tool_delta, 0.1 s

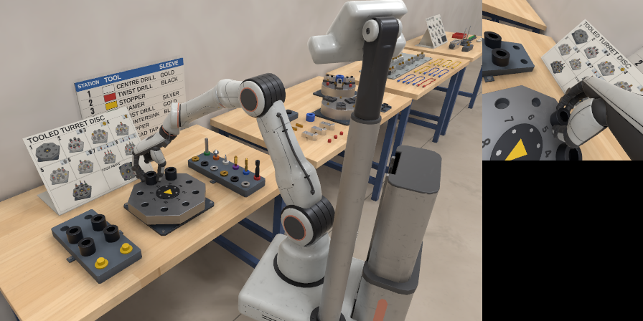R -340 767 1209, 1 100 0, -98 1 21, 36, tips 21 37 176, 34 95 178, 9 95 178, -14 61 80, -31 60 72. Base. Camera 855, 0 50 87, 100 -1 0

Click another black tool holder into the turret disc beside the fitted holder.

R501500496500500500486t501511497i499494499m500494498r499500499l501500500 B500500500
